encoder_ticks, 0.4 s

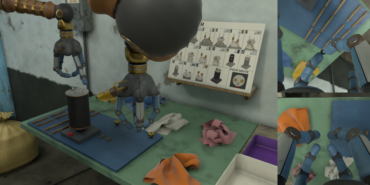R joints 77 59 -115 113 51 -82 2, 510 -324 170, 0 0 -100, 71 70 0, 30, tips 0 -25 179, 24 0 178, 0 25 178, -25 0 178. L joints 45 68 -107 106 63 -81 58, 600 144 232, 0 0 -100, -99 16 0, 9, tips 0 13 163, 126 0 173, 0 -15 163, -122 0 175. Torso joints 622. Base. Camera -64 -776 540, 74 58 -33, 61 -79 0
2921,2717,737,3339,2629,1110,2068,30,0,-25,179,24,0,178,0,25,178,-25,0,178,2557,2821,830,3253,2770,1130,2704,9,0,13,163,126,0,173,0,-15,163,-122,0,175,622,0,0,2048

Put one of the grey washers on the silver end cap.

2921,2717,737,3339,2629,1110,2068,30,0,-24,179,25,0,178,0,25,178,-24,0,178,2480,2815,841,3321,2766,1085,2796,0,0,8,159,129,0,171,0,-7,158,-116,0,176,622,0,0,2048
